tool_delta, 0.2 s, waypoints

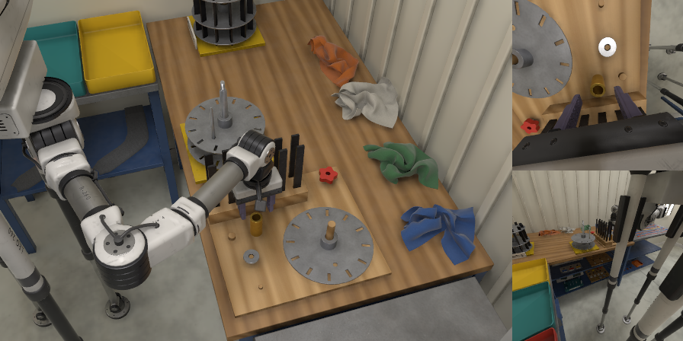R -3 1057 758, 0 100 1, -94 0 -33, 59. Base. Camera 1987, 0 77 64, 100 0 0

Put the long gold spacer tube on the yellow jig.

R499501507 B501500500
